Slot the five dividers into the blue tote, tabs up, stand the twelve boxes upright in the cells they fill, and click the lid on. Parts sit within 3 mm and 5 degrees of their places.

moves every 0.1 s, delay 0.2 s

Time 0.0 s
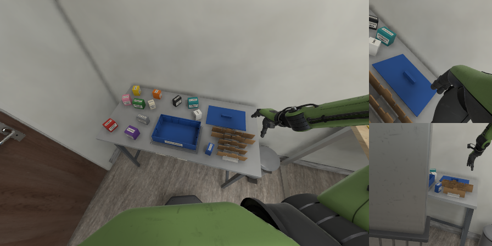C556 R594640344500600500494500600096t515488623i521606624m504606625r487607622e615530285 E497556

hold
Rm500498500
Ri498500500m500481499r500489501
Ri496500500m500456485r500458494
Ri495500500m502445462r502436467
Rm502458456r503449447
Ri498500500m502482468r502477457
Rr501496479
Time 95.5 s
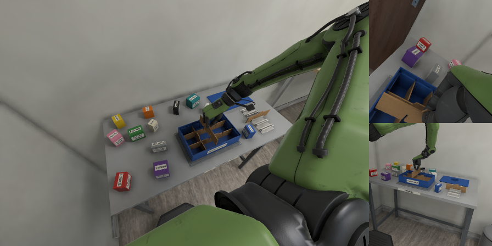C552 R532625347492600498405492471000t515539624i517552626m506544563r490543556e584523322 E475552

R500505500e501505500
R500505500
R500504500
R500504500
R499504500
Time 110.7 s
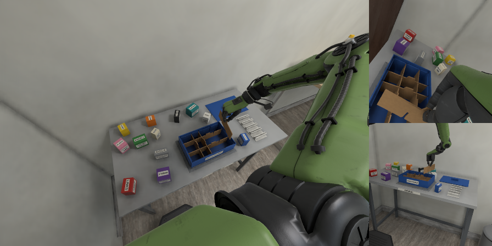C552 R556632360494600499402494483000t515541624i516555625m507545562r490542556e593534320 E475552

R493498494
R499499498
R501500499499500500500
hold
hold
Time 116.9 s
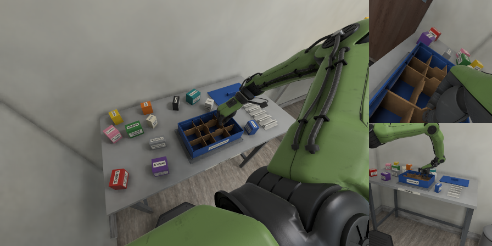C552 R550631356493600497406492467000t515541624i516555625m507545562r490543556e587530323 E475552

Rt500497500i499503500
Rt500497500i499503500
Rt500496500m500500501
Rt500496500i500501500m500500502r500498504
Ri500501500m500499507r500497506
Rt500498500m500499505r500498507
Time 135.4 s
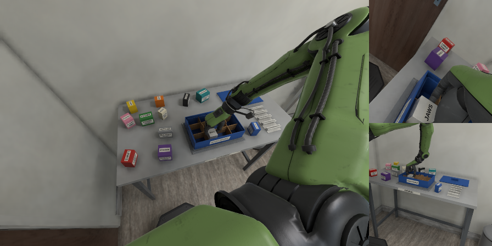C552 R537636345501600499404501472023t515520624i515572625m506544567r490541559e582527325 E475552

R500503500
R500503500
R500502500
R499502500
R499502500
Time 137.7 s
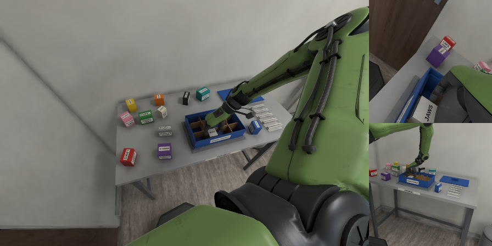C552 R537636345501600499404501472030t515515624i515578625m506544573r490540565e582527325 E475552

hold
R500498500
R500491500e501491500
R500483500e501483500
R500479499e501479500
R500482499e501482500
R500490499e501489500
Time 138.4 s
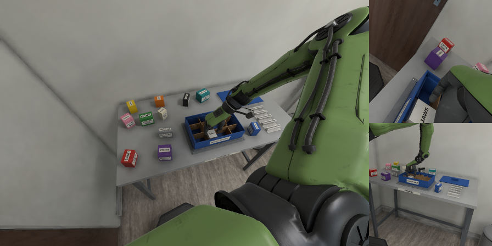C552 R537636345501600499404500472030t515515624i515578625m506544574r490540566e582528325 E475552

R500497500
hold
hold
hold
hold
B500500506
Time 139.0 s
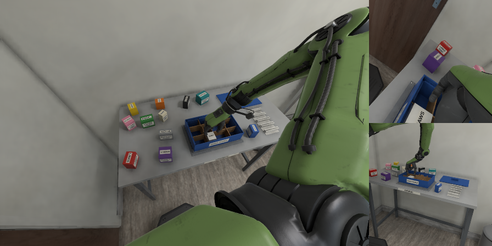C552 R537636345501600499404501472030t515515624i515578625m506544574r490540566e582527325 E475552

B500500519
B500500537
R498499500 B500500552
B500500564
B500500571
R499500500 B500500574
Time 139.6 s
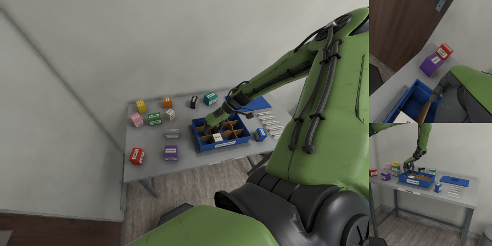C552 R537636345501600499404500472030t515515624i515578625m506544574r490540566e580527327 E475552

B499500570
B499500562
B499500550
B499500535
R501500500 B499500517
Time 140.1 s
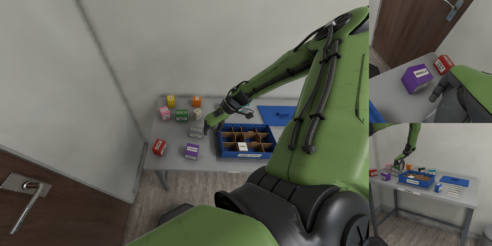C552 R537636345501600499404501472030t515515624i515578625m506544574r490540566e582527325 E475552

hold
hold
R501500500
hold
hold
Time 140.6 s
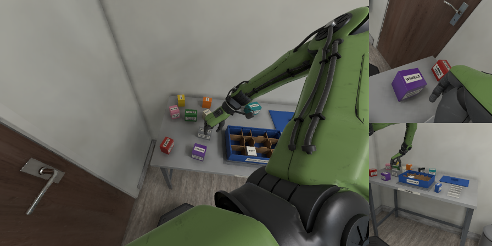C552 R537636345501600499404501472030t515515624i515578625m506544574r490540566e582527326 E475552

R497497503500506500500t500498500i500503500
R494495506500512499500t500490500i500511500
R492492510501519499500t500482500i500519500
R490491513501524500500t500483500i500517500
R490490515501526501500
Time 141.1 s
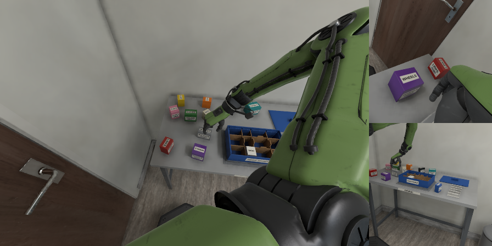C552 R536635347501600499402501480035t515513624i515581626m506544574r490540566e583526325 E475552

R491490514500526501500
R492492512500522501500
R494493510501516501500
R496496505501509500500
hold
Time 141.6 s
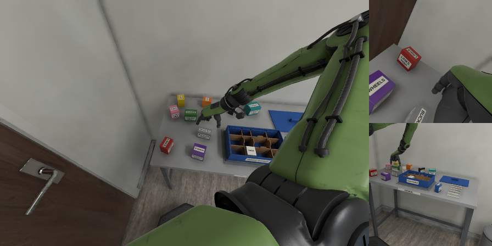C552 R531630353501600499403501522060t515496624i515598626m506544574r490540566e587525321 E475552

R500500500500500500500
hold
hold
hold
hold
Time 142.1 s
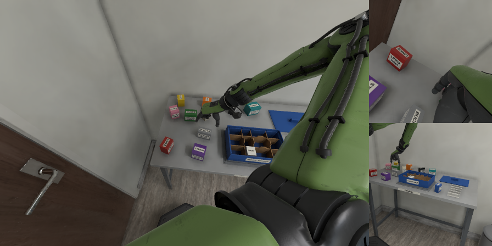C552 R531630354500600499404500530061t515496624i515598626m506544574r490540566e587524321 E475552

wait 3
R500502500
R500508500e500509500
R499517500e500517500
R499525500e500523500
R499529500e499525501
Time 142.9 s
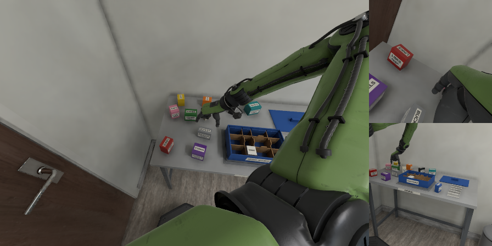C552 R531630354500600499404500530061t515496624i515598626m506544574r490540566e588523321 E475552

R499529501e500525501
R499525501e500524500
R498519501e500522499
R498511501e500513499
hold
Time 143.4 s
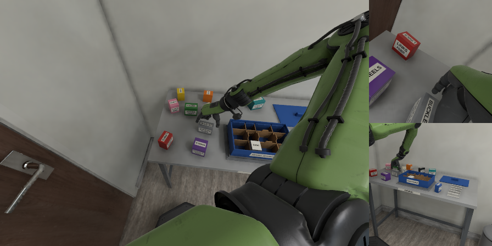C552 R531630354500600499404501530061t515496624i515598626m506544574r490540566e588524321 E475552

hold
hold
hold
Rt500502500i500498500
Rt500505500i500496500
Ri500496500
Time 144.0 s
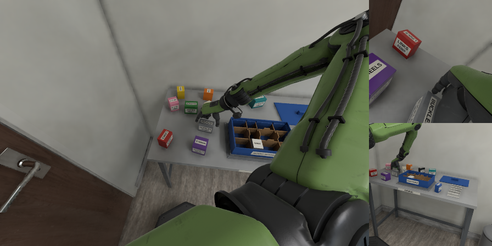C552 R530630354500600499404500530060t515496624i515598626m506544574r490540566e587524321 E475552

Rt500504500i500496500
Rt500504500i500496500
Rt500504500i500496500
Rt500504500i500496500
Rt500504500i500496500
Rt500501500i500499500
Rt500505500i500495500m500500498r500500498
Rm500500497r500500497
Rt500506500i500494500m500500497
Rt500507500m500500497r500500497
Rm500500497r500500497
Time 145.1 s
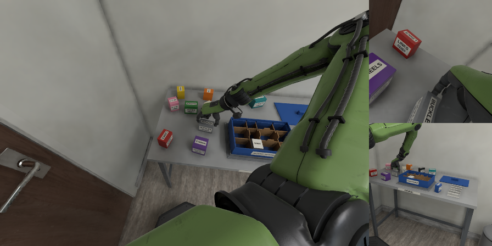C552 R530630354500600499404500530047t515505624i515589625m506544571r490540563e587524321 E475552

Rm500500497
hold
R500496500i501493500m500500498r500501498e500497500
R500490500e500490500
R500482500e500483500
R500475499e500478499
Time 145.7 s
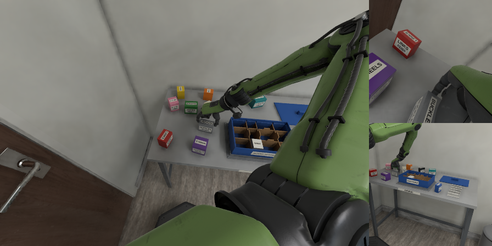C552 R530630354500600499404500530047t515505624i515590625m506544567r490541560e587524321 E475552

R500470499e501475499
R500471499e500475499
R501473499e500476500
R502474499e500476500
R502474499e500477500
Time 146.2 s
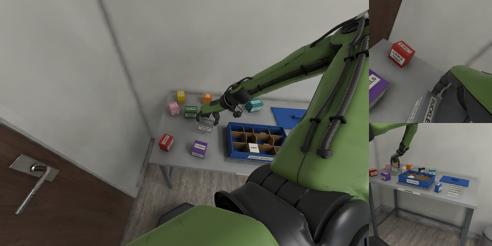C552 R530628354499600499404500529047t515505624i516589625m506544567r490541559e587522321 E475552

R502475498e500477500
R501478498e500478500
R501483498e500481501
hold
hold
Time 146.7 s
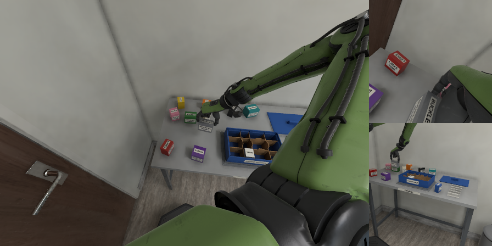C552 R530629354500600499404500529047t515505624i516589625m506544567r490541559e588524321 E475552

hold
Rt501506501i499494501
hold
hold
B500500491
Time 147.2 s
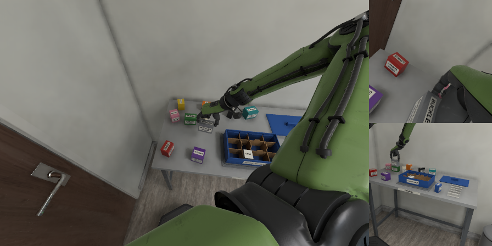C552 R530630354500600499404500530047t515505624i515589625m506544567r490541559e587524321 E475552

R500499500 B500500474
B500500454
R502499499 B500500442
B500500439
R501500500 B500500445
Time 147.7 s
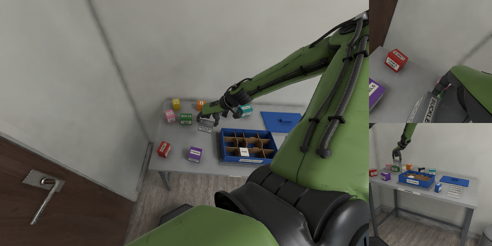C552 R531630354500600499404501530047t515505625i514589626m506544567r490541559e588524320 E475552

B500500459
R498500501 B500500479
Rt499506499i501494500
R498499500
hold
